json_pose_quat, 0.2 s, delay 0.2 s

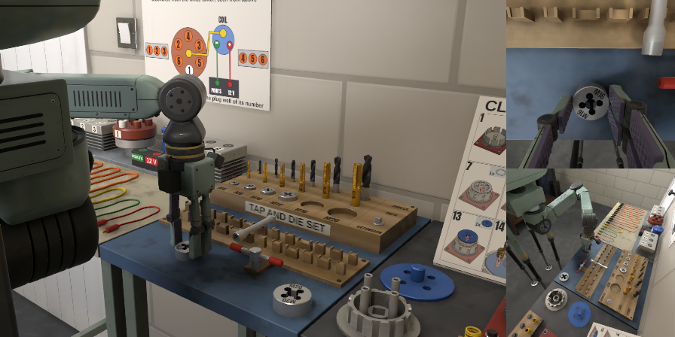R 533 72 30, 0 0 -100, 1 -100 0, 44. Base. Camera -40 -521 416, 75 59 -30, 62 -78 1
{"arm": {"position": [0.533, 0.072, 0.030], "rotation": [0.000, -1.000, -0.004, 0.000], "gripper": 0.044}, "base": [0.000, 0.000, 0.000]}

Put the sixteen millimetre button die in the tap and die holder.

{"arm": {"position": [0.533, 0.071, 0.043], "gripper": 0.033}}
